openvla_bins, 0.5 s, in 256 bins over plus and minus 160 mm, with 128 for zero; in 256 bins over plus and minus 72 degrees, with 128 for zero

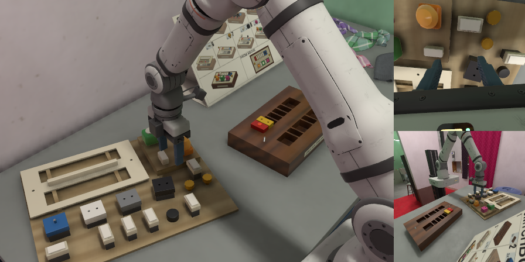R -64 53 1044, 2 78 62, 60 49 -63, 59. Base. Camera 788, -1 -78 -62

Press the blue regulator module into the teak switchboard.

46 163 85 128 134 133 137 128 128 128
